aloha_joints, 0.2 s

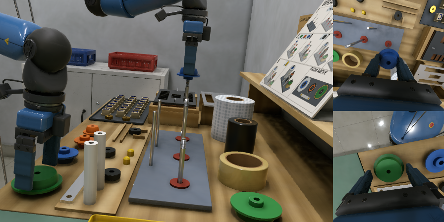R joints 29 -17 99 -3 -87 -28, 270 -331 37, -10 0 -100, 0 100 0, 94. L joints -26 26 80 0 -106 26, 536 -3 215, 0 0 -100, 0 100 0, 48. Torso joints 832. Base. Camera 525 -860 303, -5 97 -24, 99 7 8
[-0.448, 0.449, 1.405, 0.000, -1.856, 0.447, 0.51, 0.500, -0.292, 1.730, -0.047, -1.525, -0.494, 1.00, 0.832, 0.000, 0.000, 0.000]

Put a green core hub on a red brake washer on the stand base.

[-0.448, 0.447, 1.396, 0.001, -1.846, 0.446, 0.41, 0.496, -0.292, 1.716, -0.048, -1.510, -0.490, 1.00, 0.832, 0.000, 0.000, 0.000]
